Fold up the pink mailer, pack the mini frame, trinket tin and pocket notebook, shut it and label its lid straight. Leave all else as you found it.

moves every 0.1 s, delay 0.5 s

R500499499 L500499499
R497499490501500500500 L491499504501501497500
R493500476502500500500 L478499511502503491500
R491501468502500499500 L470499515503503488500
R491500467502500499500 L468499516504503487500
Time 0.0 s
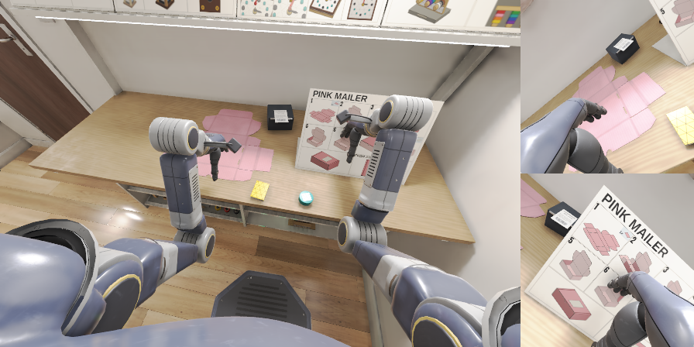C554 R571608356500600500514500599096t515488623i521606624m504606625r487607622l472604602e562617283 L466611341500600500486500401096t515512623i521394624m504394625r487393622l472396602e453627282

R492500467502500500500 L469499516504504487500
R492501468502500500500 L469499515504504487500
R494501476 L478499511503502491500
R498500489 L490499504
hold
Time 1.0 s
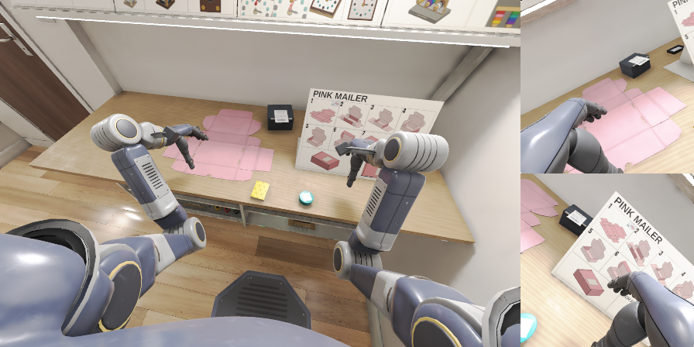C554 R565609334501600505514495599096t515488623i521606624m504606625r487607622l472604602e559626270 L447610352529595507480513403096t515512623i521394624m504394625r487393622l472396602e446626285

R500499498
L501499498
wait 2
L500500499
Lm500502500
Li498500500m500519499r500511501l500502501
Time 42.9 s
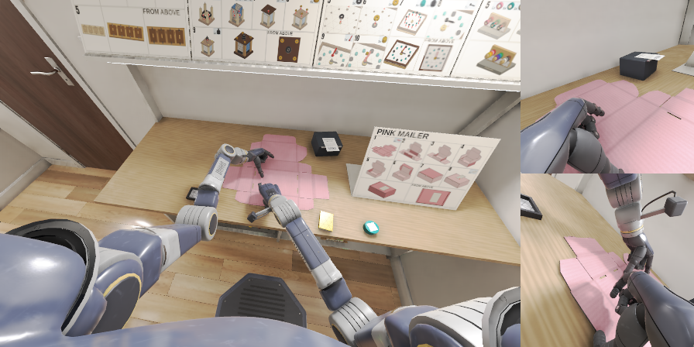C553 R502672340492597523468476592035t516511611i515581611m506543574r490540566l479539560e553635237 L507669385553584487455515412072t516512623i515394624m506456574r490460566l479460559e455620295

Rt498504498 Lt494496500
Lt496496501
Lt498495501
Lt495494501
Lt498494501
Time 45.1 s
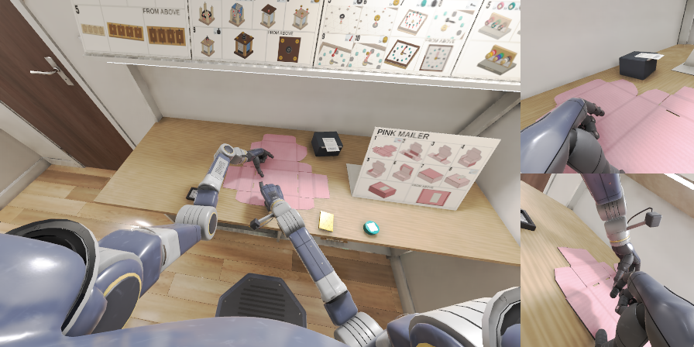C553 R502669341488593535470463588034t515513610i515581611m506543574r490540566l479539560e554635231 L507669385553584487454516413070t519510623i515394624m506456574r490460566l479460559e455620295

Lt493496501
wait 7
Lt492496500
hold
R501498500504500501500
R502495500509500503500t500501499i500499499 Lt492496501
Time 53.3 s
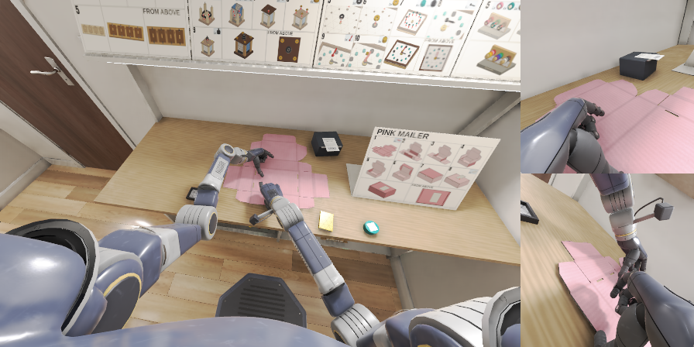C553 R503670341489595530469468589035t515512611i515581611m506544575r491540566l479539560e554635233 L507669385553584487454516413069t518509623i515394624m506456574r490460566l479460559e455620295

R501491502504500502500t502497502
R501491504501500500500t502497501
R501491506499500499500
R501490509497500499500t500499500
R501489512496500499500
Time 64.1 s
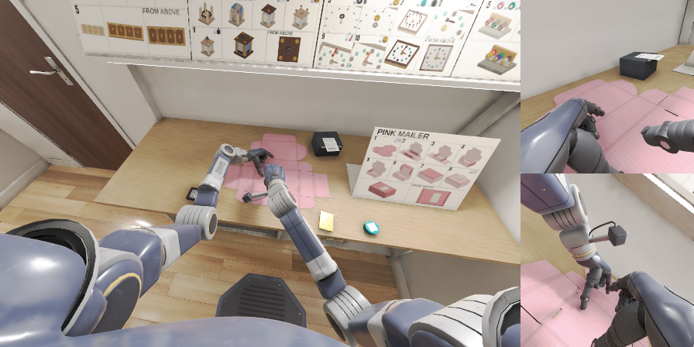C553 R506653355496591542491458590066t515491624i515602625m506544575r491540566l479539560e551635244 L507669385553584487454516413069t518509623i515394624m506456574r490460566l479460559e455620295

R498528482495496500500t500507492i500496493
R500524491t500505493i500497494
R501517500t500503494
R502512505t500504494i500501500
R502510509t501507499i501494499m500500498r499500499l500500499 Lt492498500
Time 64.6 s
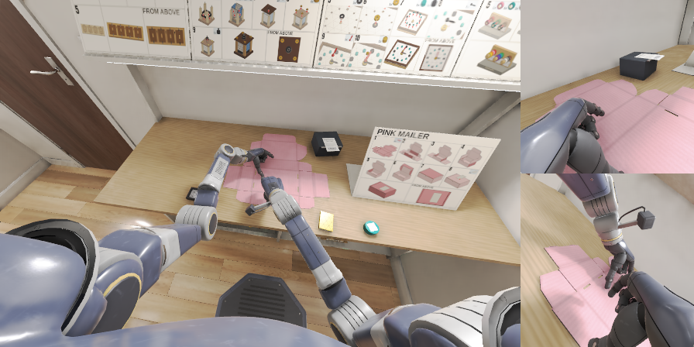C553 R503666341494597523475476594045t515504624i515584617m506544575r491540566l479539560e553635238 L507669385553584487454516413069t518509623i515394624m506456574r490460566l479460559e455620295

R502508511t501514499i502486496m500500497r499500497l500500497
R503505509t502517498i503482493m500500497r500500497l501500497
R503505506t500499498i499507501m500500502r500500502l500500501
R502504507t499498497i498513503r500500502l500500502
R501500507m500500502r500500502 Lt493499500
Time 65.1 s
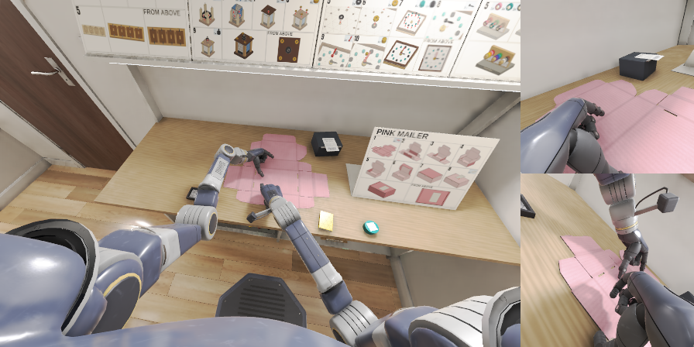C553 R503673341494598521474478594033t515514612i515580613m506544574r490540565l479539559e553635238 L507669385554584487454516413068t517508623i515394624m506456574r490460566l479460559e455620295

R501495504r500500501
R501490504t497502499
R502487504t496503499 Lt492498499
R502483506
R501479508t496504499
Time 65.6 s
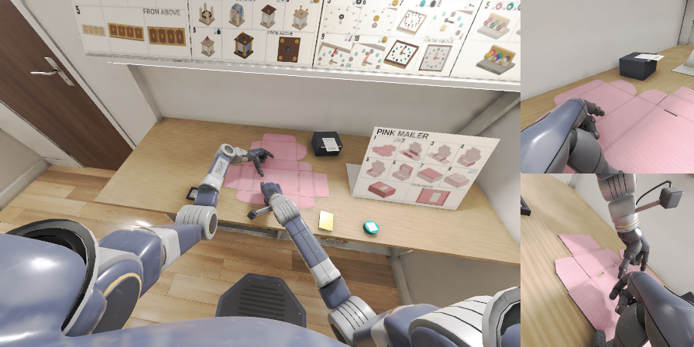C553 R504673342494598520474479594036t517511610i515580611m506544574r490540565l478539559e553635239 L507669385554584487454516413068t518508623i515394624m506456574r490460566l479460559e455620295

R501476513504500501500 Lt492498500
R502475517507500501500t498505498 Lt493498500
R502478520509500502500
R502483520510500503500t498506498
R502490514507500502500
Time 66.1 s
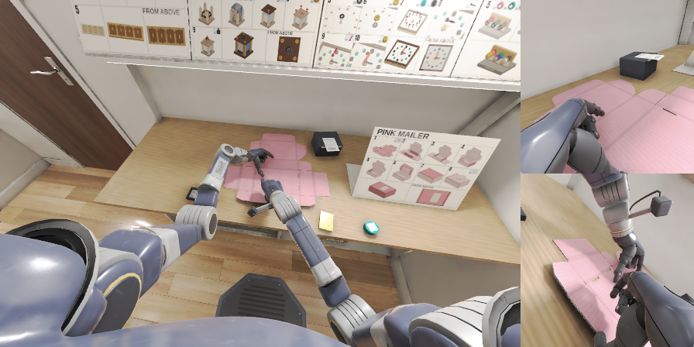C553 R504667343494598521474478594037t515510611i515580611m506544574r490540566l478539559e552635241 L507669385553584487454516413068t519508622i515394624m506456574r490460566l479460559e455620295

Rt500504499
hold
hold
Rt501502499
hold
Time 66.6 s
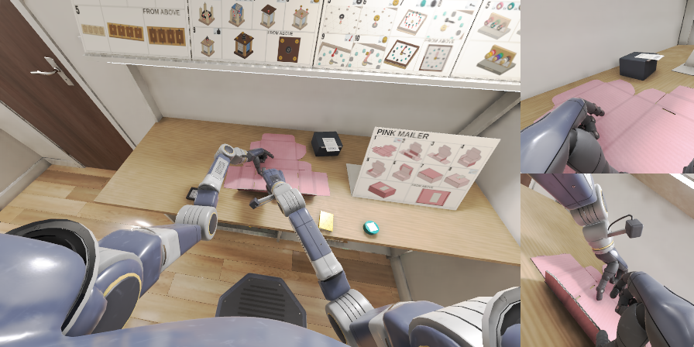C553 R505658352491594533474466590033t513514610i515580611m506544574r490540566l478539559e552635243 L507669385554584487454516413067t519507622i515394624m506456574r490460566l479460559e455620295

Rt501502500 Lt492499500
hold
hold
hold
Rt501502500 Lt491499500
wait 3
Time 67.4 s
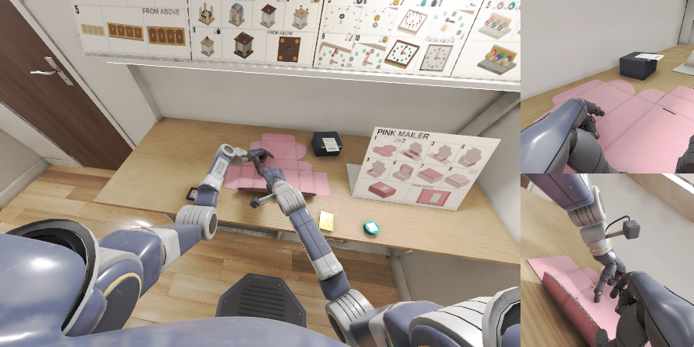C553 R505658352491594534474465590033t515513610i515580611m506544574r490540566l478539559e552635243 L507669385554584487454516413068t519508623i515394624m506456574r490460566l479460559e455620295

Rt500502500
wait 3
R500499502
Lt490498500
Rt499503500
hold
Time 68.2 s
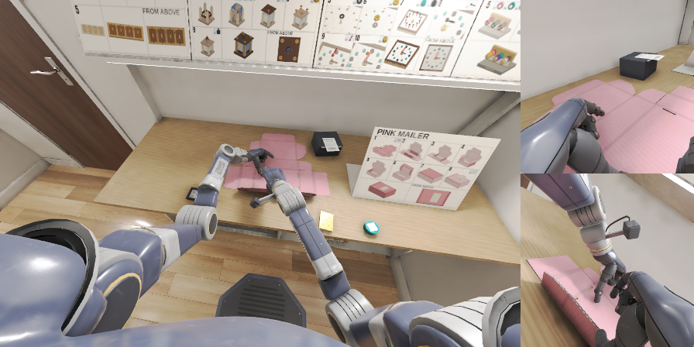C553 R505658352491594534474465590034t516513610i515580611m506544574r490540566l478539559e552635243 L507669385554584487454516413067t519508623i515394624m506456574r490460566l479460559e455620295

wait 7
Rt500503499
hold
hold
Lt490499500
hold
R501498505
R503497513501498500500t500503500 Lt490499499
R504498520500495500500
R503502520498495500500 Lt491500499
R503507516497496499500t499501500i501496496
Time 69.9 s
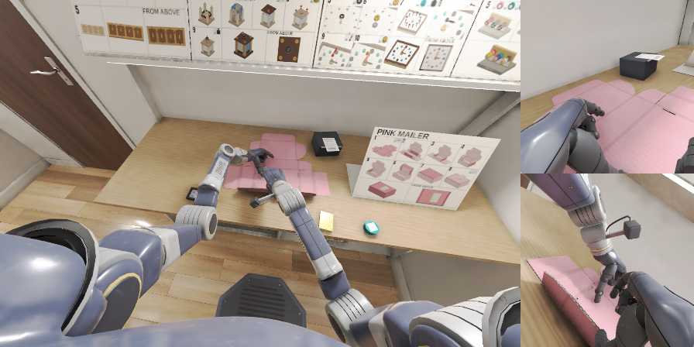C553 R505658352491594534474465590034t515513610i515580611m506544574r490540566l478539559e552635243 L507669385554583487454516413067t518507624i515394624m506456574r490460566l479460559e455620295

R504512511496497498500t498500500 Lt492500499
R505516510494498498500i501496497
R504517515490499496500i501495500 Lt492499500
R503519518489500495500t499505500i501496499m500500499
R502523514492500497500m500500498r500500498l501500499 Lt493499500
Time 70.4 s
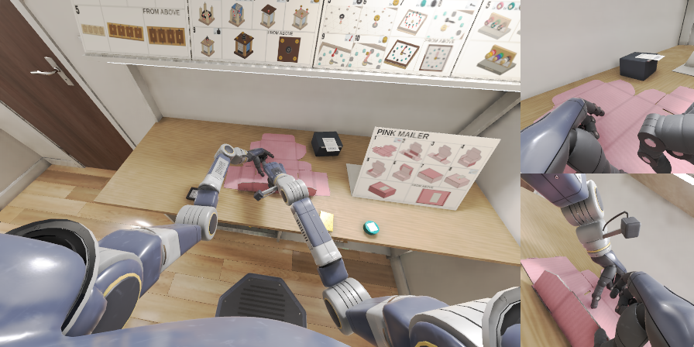C553 R506659359489595530468468589033t517513610i515579610m506544574r490540566l478539559e551634251 L507669385554583487454516412068t519508623i515394624m506456574r490460566l479460559e455620295

R502522507495500498500t499507497i500497499m500500498
R502520504t499508498i500497500m500500498r500501498l500500498
Rt499508498i500496499m500500498r500501498
Rt499509498i500495499m500500498
Rt499509498i500496499r500500498l500501499
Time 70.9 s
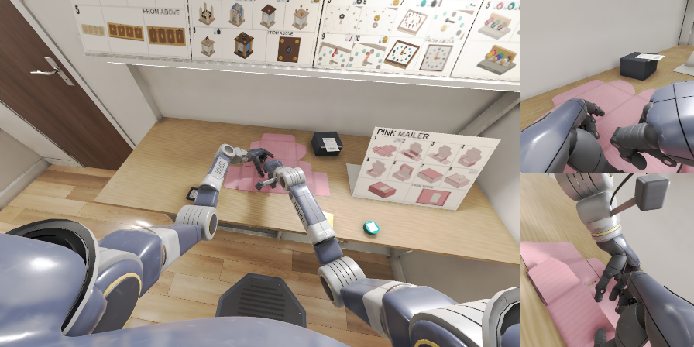C553 R507667365494599514465484592030t517513608i517572607m506544573r490540565l479539559e549630263 L507669385554584488454516413067t518507623i515394624m506456574r490460566l479460559e455620295

Rt500503500i499504502m500500504r500499503l501500502
R501507502500500500500t500501501i499507502r500499503 Lt497503499
R502493494497500499500t499501501r500500502
R507484486496500499500t498498502i499504500r500500501l500500501 L502511498
R516488480 L503504500502497500500t495501500
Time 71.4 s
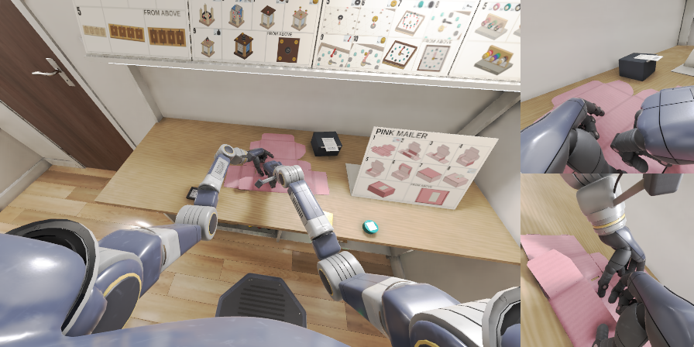C553 R507669366496599512465487593019t517520605i518566606m506544570r490541562l478539557e549630266 L507669386553584488454517413064t515504624i515394624m506456574r490460566l479460559e455620296

R523496478500500500500t498496501i500503500 L503499498504499502500
R527499478 L502497493508508508500t493498500
R530500482t498496500i499503500 L500497489510517514500t494498500
R532502486t500498500 L498499486511522517500
R535503489t500498501i499503502 L497499485512525518500
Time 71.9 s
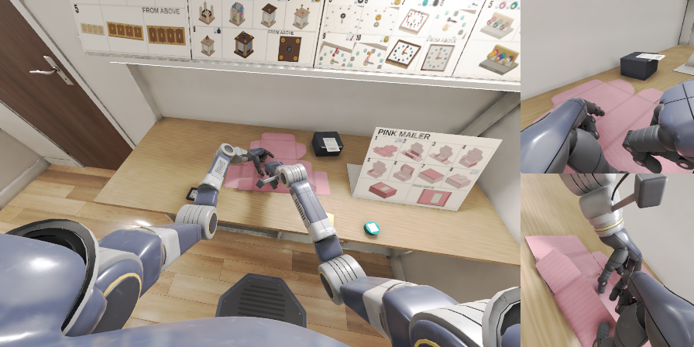C554 R511665358497600508464492593024t517519607i516574607m506544574r490540566l479539559e551631259 L507669385553584488455516412068t519508623i515394624m506456574r490460566l479460559e456620294

R537503490 L497499485511525519500t499501500
R536503491500502500500t500496506i499506508 L498499486510523518500t501503501
R534505494499507500500t500495507 L499502488509519515500t503505500
R531506497499510499500i500505507 L499506491506514510500t502504500
R529507498499512499500t500495508i500504508 L499511494502507505500
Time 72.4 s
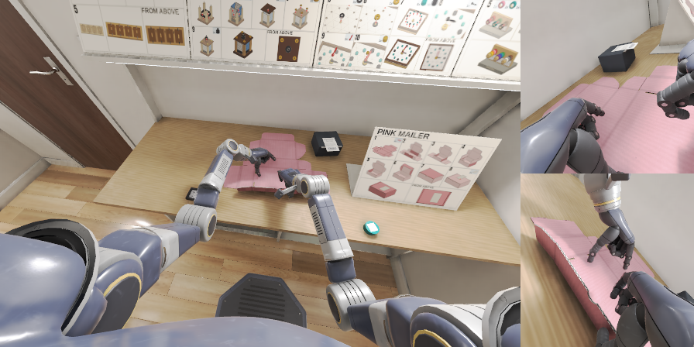C554 R528666349497600508464491593031t515515608i516578608m506544575r490540566l479539559e553634247 L505669380526596491426514434066t512506623i515394624m506456574r490460566l479460559e454620294

R525506499499511499500t500496508i500504507 L499511498501502502500t501501500
R513504499499506500500 L499508499t501500500
hold
Rt500499501
hold
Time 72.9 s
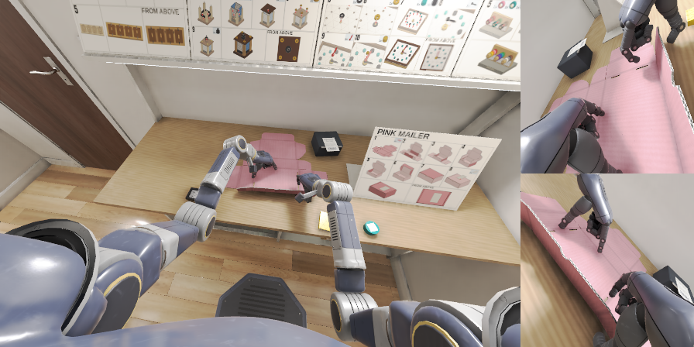C554 R546669347498600507478492597042t515509617i515587620m506544575r490540566l479539559e553635243 L503672375501600500408501461072t514512623i515394624m506456574r490460566l479460559e454620295

hold
Li500501500
R499499500
Lt499498500
Lt499498501
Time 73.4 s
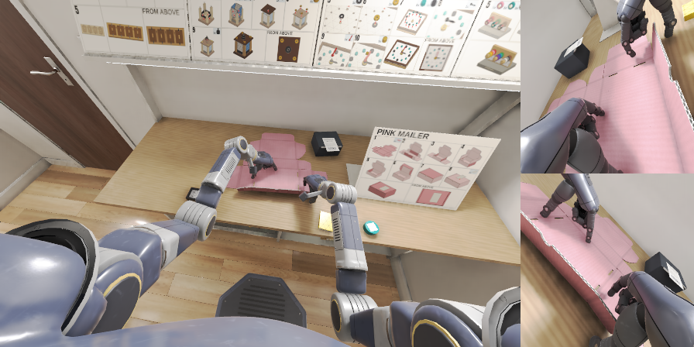C553 R550670347498600506483493598046t515505623i515589624m506544574r490540566l479539559e553635243 L504672376500600501408501462073t516513623i515394624m506456574r490460566l479460559e454619296

Lt499497501
Rt499500500
Li500503501
Li500505501
Lt499497501i500506502
Li499508502
L498507497t498496501i499509503
Li500510503
Lt498495501i500511503
Lt499495501i501512503
Li501512503
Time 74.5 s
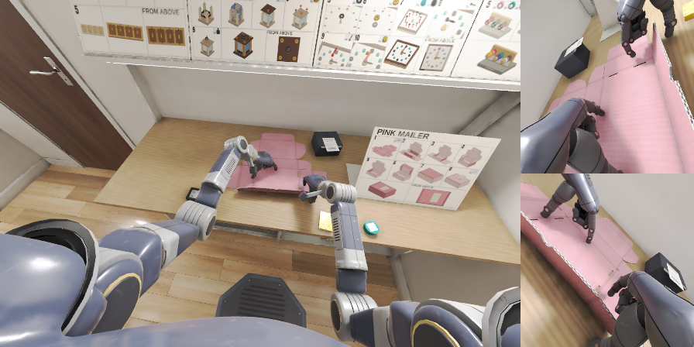C553 R549669347498600506483493598046t514505623i515589624m506544574r490540566l479539559e553635243 L504672376500600502408501462073t515514623i515395624m506456574r490460566l479460559e454619296

Lt499494501i501513503
hold
Lt499493501
Lt499495501
hold
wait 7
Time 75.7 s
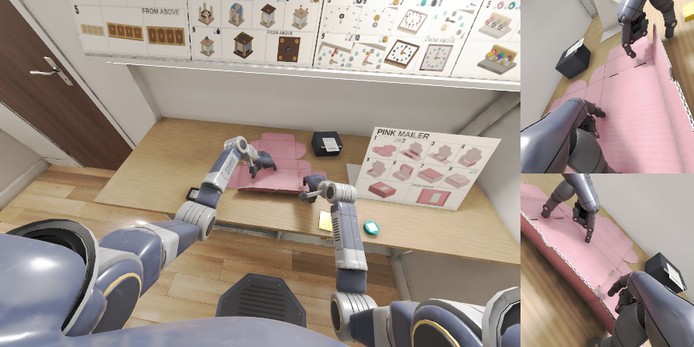C553 R550669347498600506483493598046t514505623i515589624m506544574r490540566l479539559e553635243 L504672376501600502408501462070t515512623i515398625m506456574r490460566l479460559e454620295

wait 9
R502498511500502499500
R504497522500504499500
R503497527500506500500
R501497528500508500500t498500500
R498496526500511500500
R493495524500514500500
R487495520501516500500
R481496516501517499500
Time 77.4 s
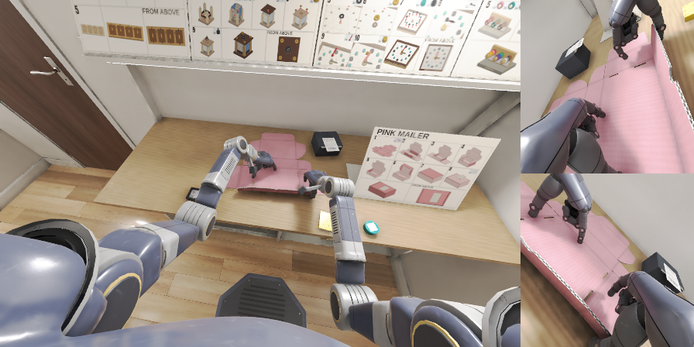C553 R551669355499600506488494599046t514505623i515589624m506544575r490540566l479539559e554634251 L504672376501600502408501462070t515512623i515398625m506456574r490460566l479460559e454620296

R479498508500517499500t500501499
R478500500500516500500t501501499
R478502492500512500500
R481503488500508500500t502500500
R496498498500505500500t502499500
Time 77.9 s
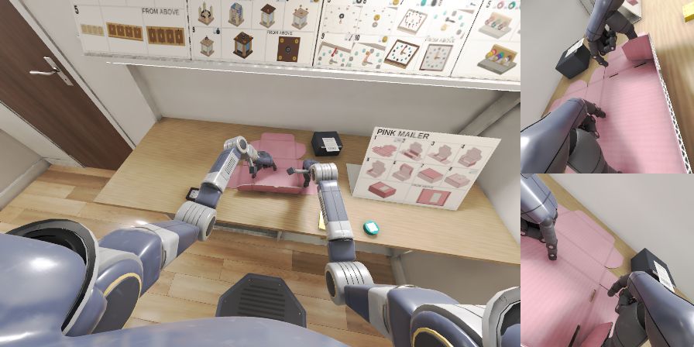C553 R546667367501600507515493599047t511504623i515589624m506544575r490540566l479539559e551630262 L504672376501600502408502462069t515512623i515398625m506456574r490460566l479460559e454620295

R512489511500505500500t503500498i500498497
R519475515499508501500t503503501i500496500
R520465514497511501500t503512501i501487500m500500497r500501498l500500498
R524471519494517503500t503525496i503476495r500500497 Lt500496500
R529486524492522505500t503528493i503474492m500500497r500500497l501500497
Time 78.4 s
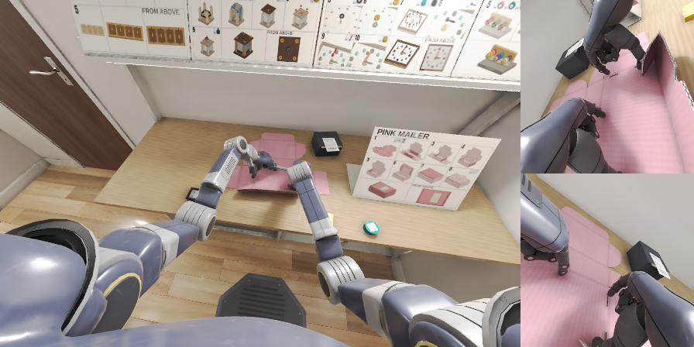C553 R537667366502600506534493594045t512506622i515589624m506544575r490540566l479539559e548630262 L504672376501600502408501462069t515511623i515398625m506456574r490460566l479460559e454620295

R530503527492523506500t499488498i499512496m500500502r500500502l500500502
R528518526492521507500t499483495i499513490 Lt500496501
R520531517494515505500t500494488i500508490
R511538507497508502500t501504488i501496492
R504527501t501506493i500499498
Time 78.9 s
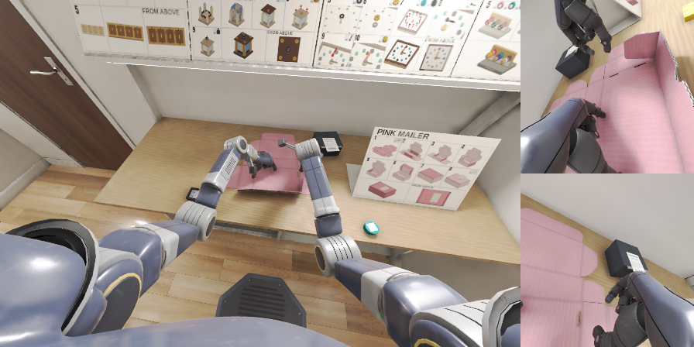C553 R550654376498600498559503581009t517529619i517563618m506544571r490540563l479539557e547621279 L504672376501600502408501462069t515511622i515398625m506456574r490460566l479460559e454620295

R501509500t500505497i500497499
Rt500509498i500493498m500500498r500500498l501500498 Lt499496501
Rt499500500i500498500m500499500r499500500l501500500
Rt500497501i500501501m500500501r500500501
Rl500500501
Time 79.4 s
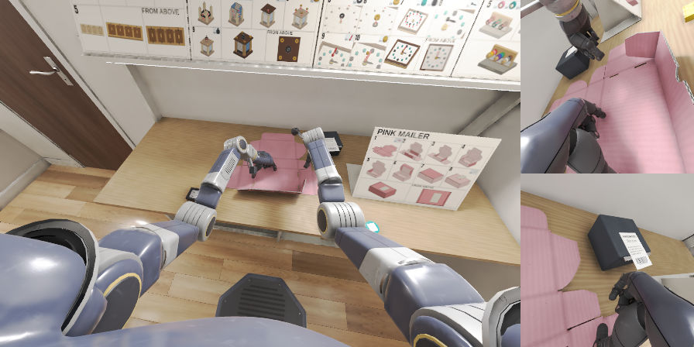C554 R559668383489599490575515564023t517521607i517573608m506544574r490540566l478539560e548610292 L504672376501600502408502462069t515512622i516399625m506456574r490460566l479460559e454620295

hold
Ri500501500
hold
hold
R500500499
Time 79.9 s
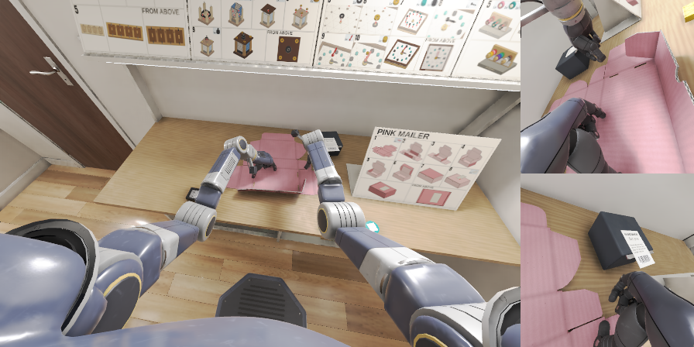C553 R559668384489599490575514564020t517522607i517571608m506544574r490540566l479539560e548610292 L504672376501600502408502462069t515511623i515399625m506456574r490460566l479460559e454620295

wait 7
Lt500497500
hold
hold
Lt500496501
hold
Lt500496501
hold
hold
hold
hold
hold
hold
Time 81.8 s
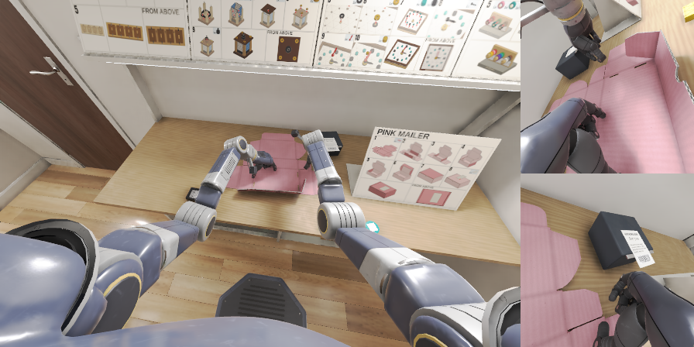C553 R559668383489599490575514564020t517522607i517572608m506544574r490540566l479539560e548610292 L504672376501600502408502462069t515511623i515399625m506456574r490460566l479460559e454620295

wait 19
Li500510502
hold
hold
hold
hold
hold
hold
hold
hold
R500508500
R500516500
R500515499
R499510500
R496506500
R493502500
R491500500
R492500500i500499500
R494501500
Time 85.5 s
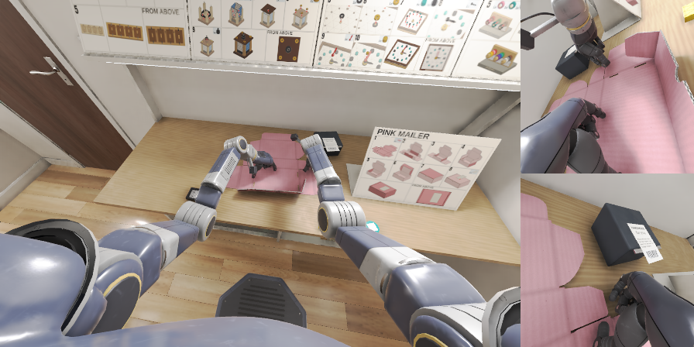C553 R559674384489599490575514564020t517522607i517572608m506544574r490540566l479539560e548609292 L504672376501600502408502462069t515511623i515399625m506456574r490460566l479460559e454620295

R495501500i501496500
R495499500i501495500
R496496499i501494499
R496492499i501493498 Li502508502
R495489499i501492498
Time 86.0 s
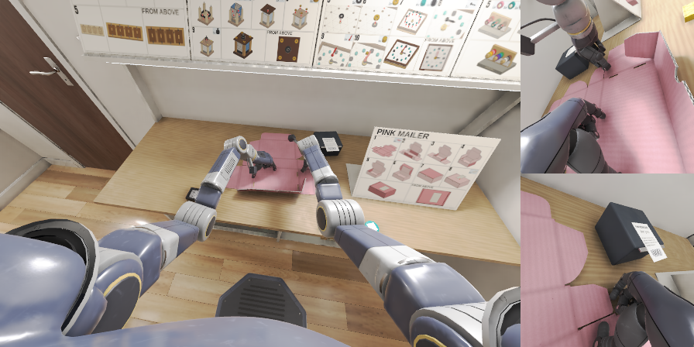C553 R556675384490599491576514564022t517522607i516575608m506544574r490540566l479539560e547608293 L503672376501600502408502462068t515511623i514400625m506456574r490460566l479460559e453620295

R493485499
R490481499i502491497
R484480500
R479482500i502491497 Lt499497500
R475486500
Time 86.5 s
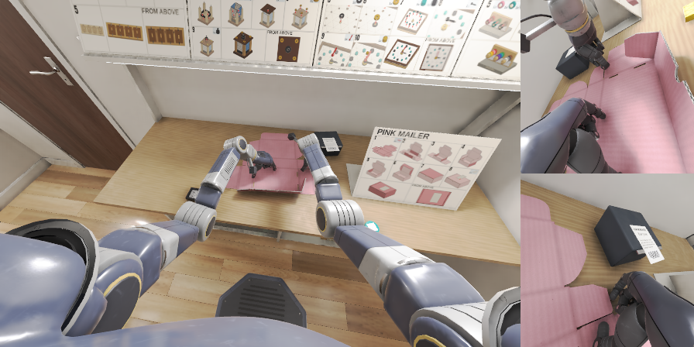C554 R556672384490599491576514564022t517522607i516576609m506544574r490540566l479539560e547609292 L503671376501600502408502462068t516511623i515400625m506456574r490460566l479460559e453620295

R474491500
R475498499500496499500 Lt499496501
R476504499502492498500i499500502
R478509498501488498500i499502502
R480513497500485499500i499504503
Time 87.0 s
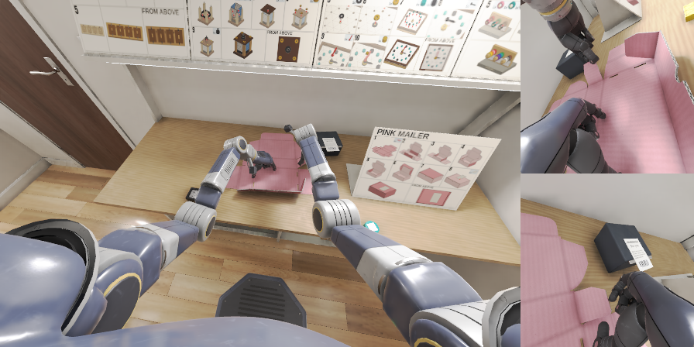C553 R549661385490599491576514564018t517522607i518568605m506544574r490540566l479539560e544608293 L503672376501600502408502461068t515511622i515400625m506456574r490460566l479460559e453620295

R483517497499484500500i499505504 Lt499497500
R485515499500484501500i499504502
R489517499500484501500
R494514499500486500500i499502500 Lt499496501
R505492499500496500500
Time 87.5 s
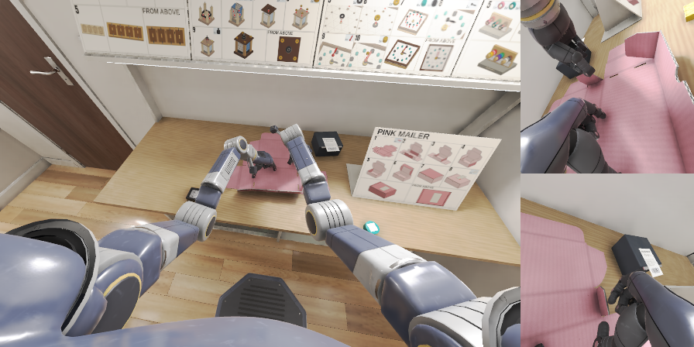C553 R537663385494599492564510576018t517522607i517568607m506544574r490540566l479539560e540610291 L504671376501600502408502461067t516510623i515400625m506456574r490460566l479460559e454620295

R517469499500507500500 Li502509502
R530464498500515500500
R539472494500518500500i500500499 Lt499497501
R543486485499515501500 Lt499497500
R543499475499510501500 Lt498497500
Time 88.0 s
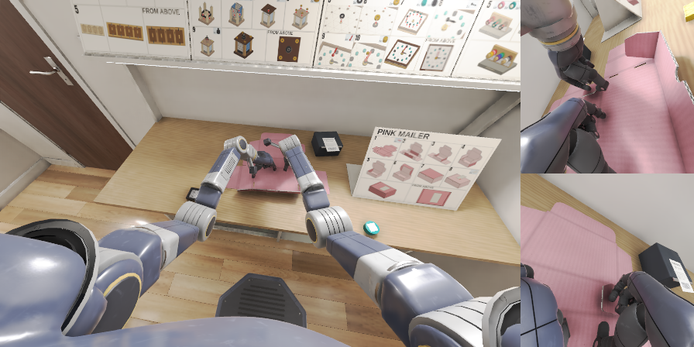C554 R533667384495599490545511589020t517522607i517572608m506544574r490540566l479539560e541613288 L504671376501600502408502461068t516511622i515400625m506456574r490460566l479460559e454620295

R541504470499508501500
R540505471499508501500 Lt498496501
R540507472498507501500
R538512474498507500500
R527525480499505500500 Li501508502
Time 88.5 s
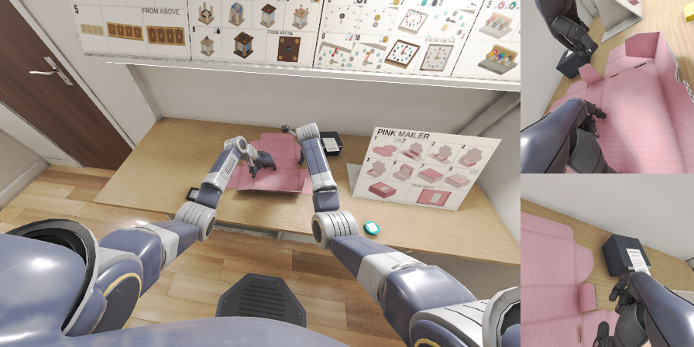C554 R553656378492599492566512574021t517522607i517572607m506544574r490540566l479539560e547617285 L504671376501600502408502461068t516511622i516400625m506456574r490460566l479460559e454620295

R513535486499502500500 Lt498497500
R504525492
R501508498
Lt499496501
hold
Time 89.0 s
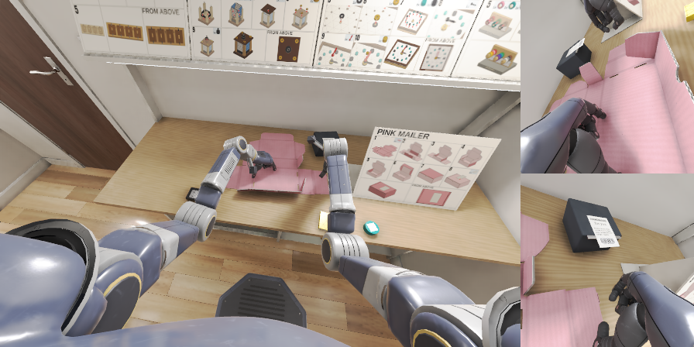C553 R573663364489599491575514565021t517522607i517572607m506544574r490540566l479539560e552625274 L504671376501600502408502461067t515511623i515400625m506456574r490460566l479460559e454620295

Li502507501
hold
Lt498497500
hold
Li501508502
Li501509502
hold
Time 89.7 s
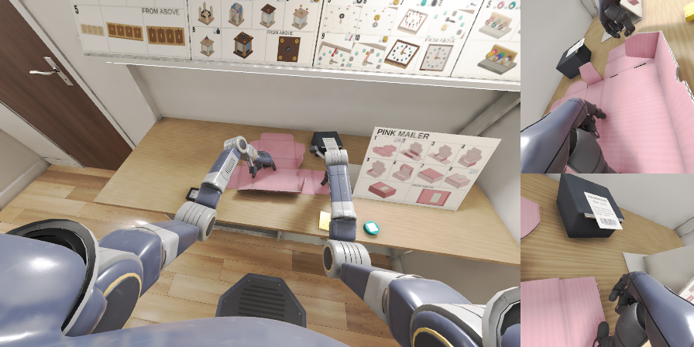C553 R574669362489599490575515564021t517522607i517572607m506544574r490540566l479539560e552626272 L504671376501600502408502461067t515511623i515400625m506456574r490460566l479460559e454620295

hold
hold
hold
Lt499497500
hold
hold
hold
Lt499497501
hold
hold
Li502508502
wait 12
R501508500
R502515501
R502514501
R500510501501500500500
R495505500 Li501508502
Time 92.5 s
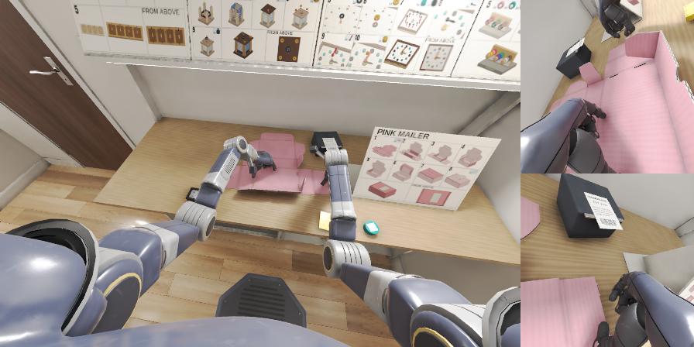C553 R574669362489599490575514564021t517522607i517572607m506544574r490540566l479539560e552626272 L504671376501600502408502461067t515511622i516400625m506456574r490460566l479460559e454620295

R491501500
R490500500
R491500500
Ri500498500 Lt500497500
Ri501496500
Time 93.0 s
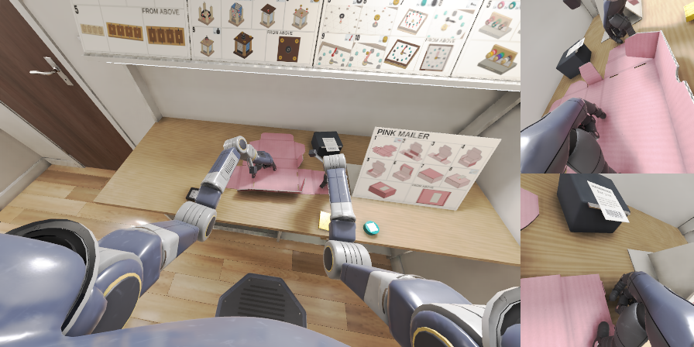C553 R573675362489599491575514564021t517522607i517572607m506544574r490540566l479539560e552626271 L504671376501600502408502461067t515510622i515400625m506456574r490460566l479460559e454620295

R495499501i501495500
R495496501i501494500
R495492501i501493499 Lt501498501
R495488501i502492498 Li502506501
R493484502500501500500i502491498
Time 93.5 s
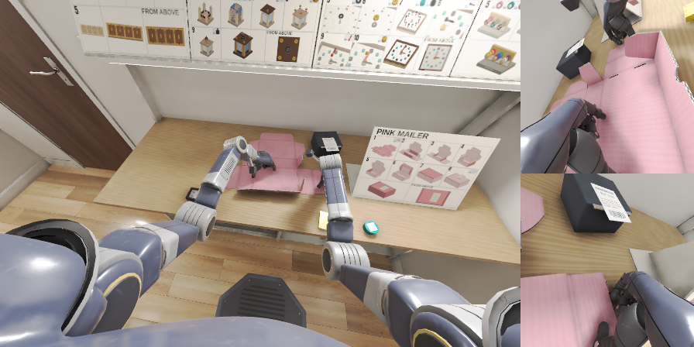C553 R572675362489599491576514564022t517522607i516576608m506544574r490540566l479539560e551626271 L503671376501600502408502461067t515510622i515401626m506456574r490460566l479460559e453620295

R490481502500504500500i502491497 L498509496498500501500
R486480503500507500500i502490497 Lt501497500
R483481503500508500500i502491497
R480483503500508501500i502491497
R478487503499508501500 Lt502497501i502507502
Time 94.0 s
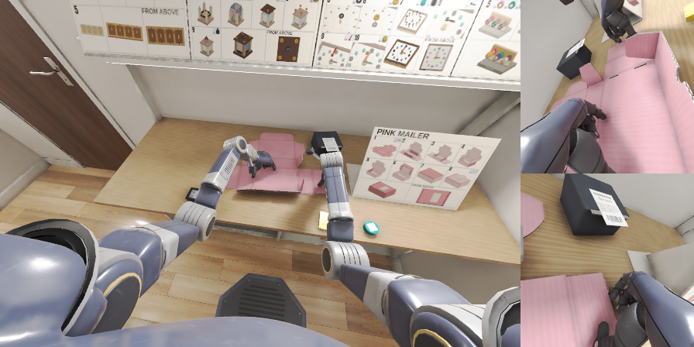C553 R571670362489599491577514563022t517522607i516575609m506544574r490540566l479539560e551626272 L503671376501600502408502461067t515511622i515402626m506456574r490460566l479460559e453620295

R476493503499508500500
R474498503500508500500i500498500
R474501502500507500500i499500500 Lt502498500
R479501502500507500500i499501501 Lt502498500
R489502502500506500500i500501501
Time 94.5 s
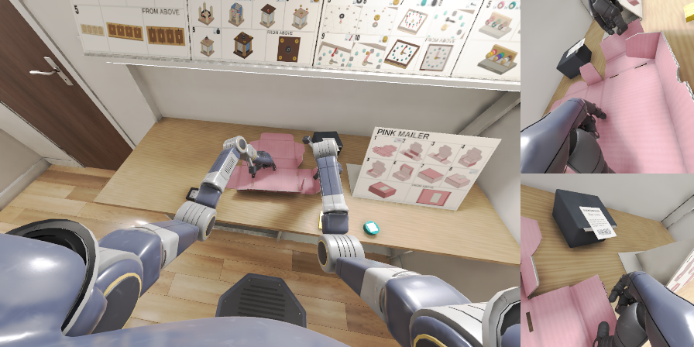C553 R564660364488599493586514550018t517522607i518568606m506544574r490540566l479539560e548623277 L503671376501600502408502461067t515511622i516401625m506456574r490460566l479460559e454620295

R500502501500504500500t501504500i500500501
R512504501499502501500t501505500i500500501 Li501506501
R520506501499501502500t500505500i500500501 Lt503498500
R514504500t500504499
R505502499t499500499i500498499r500500499
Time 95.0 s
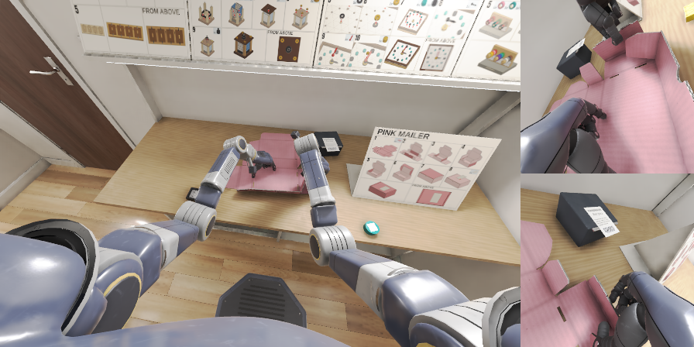C553 R553660365487599495592514537019t517522607i517568607m506544574r490540566l479539560e543620280 L504671376501600502408502461067t516510622i516401626m506456574r490460566l479460559e454619295

Rt500502498i501494497m500500497r500500498l500500498 Lt502498501
Rt500504498i501493497r500500497
Rt501507497i502491496m500500497r500500497l501500497
Rt501506498i502492497m500500497r500500497 Li500507501
Rt501507498i501491497m500500497r500500497l501501497
